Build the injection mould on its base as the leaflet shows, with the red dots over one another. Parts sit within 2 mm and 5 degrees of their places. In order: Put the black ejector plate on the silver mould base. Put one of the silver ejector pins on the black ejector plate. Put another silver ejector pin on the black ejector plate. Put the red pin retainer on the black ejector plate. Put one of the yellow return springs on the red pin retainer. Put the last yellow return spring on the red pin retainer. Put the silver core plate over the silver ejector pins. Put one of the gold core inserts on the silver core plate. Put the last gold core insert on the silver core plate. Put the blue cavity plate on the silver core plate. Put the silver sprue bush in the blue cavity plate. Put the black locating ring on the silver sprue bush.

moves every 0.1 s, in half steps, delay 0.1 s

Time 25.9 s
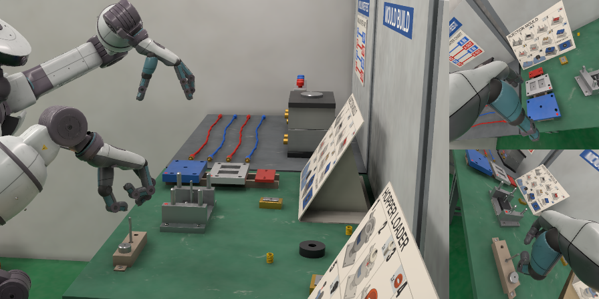C515 R449620577521598494579487560009t524537633i526579635m509554592e338631513 L457579708499600500401499488119t521514652i530370654m506370654e398554811

R500512496498500502500
hold
hold
hold
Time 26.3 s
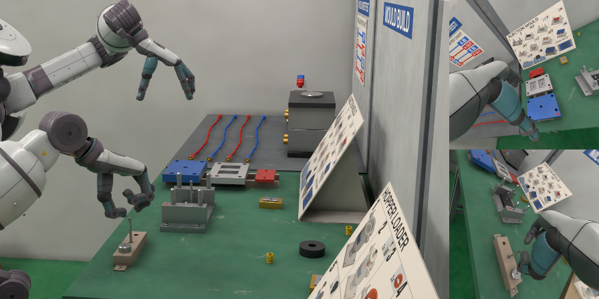C515 R449623577520598493579488560009t524537633i526579635m509554592e337633514 L457579708499600500401499488119t521514652i530370654m506370654e398554811

R500516500
R500530500
R500536500
R500530500
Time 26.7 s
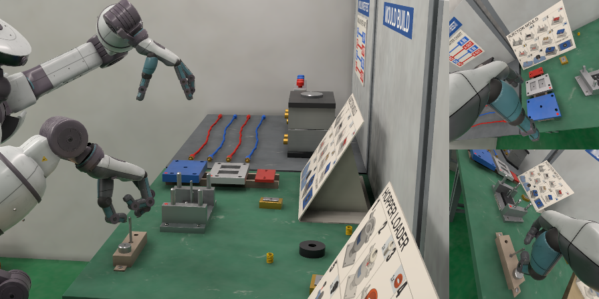C515 R449627577520598493579488560009t524537633i526579635m509554592e336634514 L457579708499600500401499488119t521514652i530370654m506370654e398554811

R500518500
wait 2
Rt500501500i500498500
Rt500505500i500495500
hold
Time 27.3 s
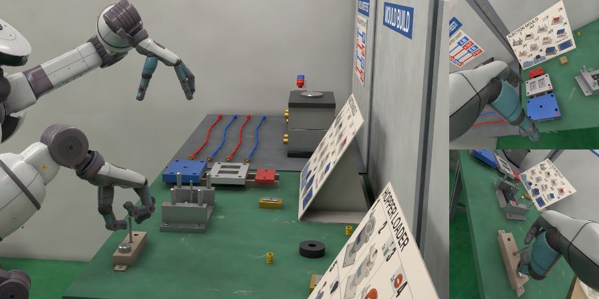C515 R449630577520598493579488560009t524537633i526579635m509554592e334637515 L457579708499600500401499488119t521514652i530370654m506370654e398554811

Ri500495500
Rt500502500i500495500
Rt500502500i500495500
Rt500503500i500495500
